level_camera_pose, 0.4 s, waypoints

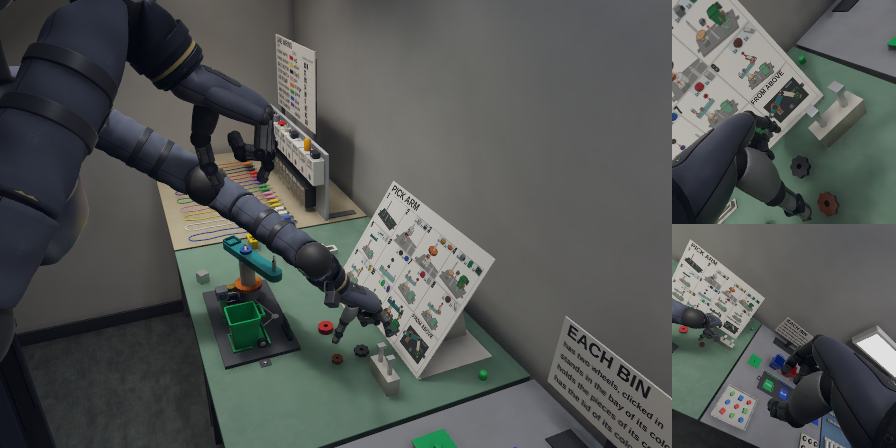R -111 231 561, 0 100 0, 93 0 37, 23, tips 14 21 124, 15 74 125, 6 43 74, -10 40 66, -21 39 59. L 67 735 874, 0 100 0, -98 0 -19, 72, tips 15 12 123, 15 -105 123, 7 -43 74, -10 -41 66, -21 -39 60. Base. Camera 788, 1 47 88, 100 -1 0
R472558390500600500593500537023t500500500i500500500m500500500r500500500l500500500 L517684468500600500402500481072t500500500i500500500m500500500r500500500l500500500 B500500500

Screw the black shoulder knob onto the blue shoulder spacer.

Rm500500499 L517684468500600500402500481061t500488502i500513502
